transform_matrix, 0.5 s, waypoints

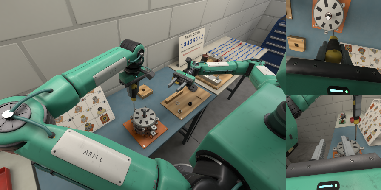R 436 -63 238, -21 98 -5, 98 21 0, 42. L 508 140 260, 1 2 -100, -11 99 1, 31. Base. Camera 112 369 700, 57 -41 -71, -58 -82 1
right matrix: -0.008 0.977 -0.212 0.436 0.054 0.212 0.976 -0.063 0.998 -0.004 -0.055 0.238; gripper: 0.042
left matrix: -0.994 -0.111 0.007 0.508 -0.111 0.994 0.016 0.140 -0.009 0.015 -1.000 0.260; gripper: 0.031
base: 0.000 0.000 0.000

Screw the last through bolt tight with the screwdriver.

right matrix: -0.009 0.977 -0.211 0.435 0.054 0.211 0.976 -0.063 0.999 -0.003 -0.054 0.238
left matrix: -0.301 -0.954 0.004 0.509 -0.953 0.301 0.023 0.117 -0.023 0.004 -1.000 0.260; gripper: 0.000
